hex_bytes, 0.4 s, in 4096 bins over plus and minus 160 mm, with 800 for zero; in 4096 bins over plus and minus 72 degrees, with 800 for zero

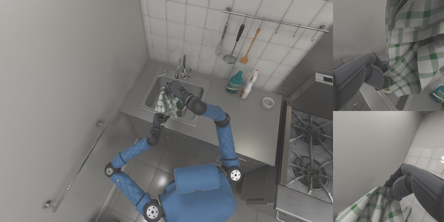R -27 761 536, -55 72 42, -30 -64 70, 0, tips 16 36 124, 24 53 126, 6 53 126, -13 48 121. L -35 1025 520, 70 47 54, 61 1 -80, 0, tips 16 -36 124, 24 -51 125, 6 -50 125, -13 -48 121. Camera 1491, -3 88 48, 100 4 0

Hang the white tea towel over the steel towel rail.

87E9426A9800800800FFF8008008008008008008008008008008008009AF7F5718800800800FFF800800800800800800800800800800800800
